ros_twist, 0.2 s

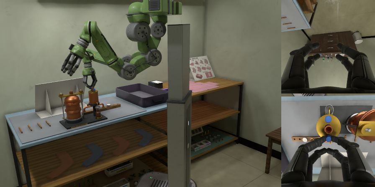R 574 -28 1021, -4 1 -100, 56 83 -2, 9, tips 18 -11 146, 18 14 146, -18 1 143, -18 -11 144. L 373 493 1240, 40 41 -82, -71 71 0, 45, tips 18 31 146, 18 -31 147, -18 -31 147, -18 31 146. Base. Camera -436 1560 1454, 34 -90 -26, -94 -35 -4

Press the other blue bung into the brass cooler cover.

right_twist: {linear: {x: -0.003, y: 0.002, z: -0.018}, angular: {x: 0.00, y: 0.00, z: 0.00}}
right_gripper: {position: 0.000}
right_thumb: {thumb_x: 0.000, thumb_y: 0.000, thumb_z: 0.000}
right_index: {index_x: 0.000, index_y: 0.000, index_z: 0.000}
right_middle: {middle_x: 0.000, middle_y: 0.000, middle_z: 0.000}
right_ring: {ring_x: 0.000, ring_y: 0.000, ring_z: 0.000}
left_twist: {linear: {x: 0.000, y: 0.000, z: 0.000}, angular: {x: 0.00, y: 0.00, z: 0.00}}
left_gripper: {position: 0.046}
left_thumb: {thumb_x: 0.000, thumb_y: 0.000, thumb_z: 0.000}
left_index: {index_x: 0.000, index_y: 0.000, index_z: 0.000}
left_middle: {middle_x: 0.000, middle_y: 0.000, middle_z: 0.000}
left_ring: {ring_x: 0.000, ring_y: 0.000, ring_z: 0.000}
cmd_vel: {linear: {x: 0.000, y: 0.000}, angular: {z: 0.00}}
